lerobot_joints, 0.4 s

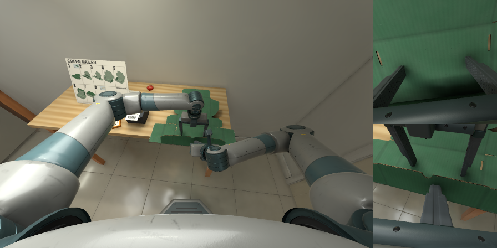R joints 55 31 -99 140 7 -95 104, 465 -54 865, 65 20 -73, 8 -98 -20, 0. L joints 72 11 -93 93 72 -85 78, 549 -39 835, 0 0 -100, -9 -100 0, 125. Torso joints 751. Base. Head 0 52. Camera 127 0 1469, 62 0 -79, 0 -100 0
{"right_j1.pos": 55.3, "right_j2.pos": 31.0, "right_j3.pos": -99.3, "right_j4.pos": 139.6, "right_j5.pos": 7.0, "right_j6.pos": -95.3, "right_j7.pos": 104.2, "right_grip.pos": 0, "left_j1.pos": 72.1, "left_j2.pos": 11.0, "left_j3.pos": -92.5, "left_j4.pos": 92.6, "left_j5.pos": 72.0, "left_j6.pos": -85.0, "left_j7.pos": 77.6, "left_grip.pos": 98, "t1.pos": 750.7, "forward.pos": 0.0, "left.pos": 0.0, "turn_left.pos": 0.0, "pan.pos": 0.1, "tilt.pos": 52.0}

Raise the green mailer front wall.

{"right_j1.pos": 55.0, "right_j2.pos": 31.7, "right_j3.pos": -99.5, "right_j4.pos": 136.8, "right_j5.pos": 5.0, "right_j6.pos": -92.1, "right_j7.pos": 103.5, "right_grip.pos": 0, "left_j1.pos": 71.3, "left_j2.pos": 10.8, "left_j3.pos": -93.0, "left_j4.pos": 91.9, "left_j5.pos": 71.4, "left_j6.pos": -84.3, "left_j7.pos": 77.2, "left_grip.pos": 98, "t1.pos": 749.8, "forward.pos": 0.1, "left.pos": 0.0, "turn_left.pos": 0.0, "pan.pos": 0.0, "tilt.pos": 52.0}
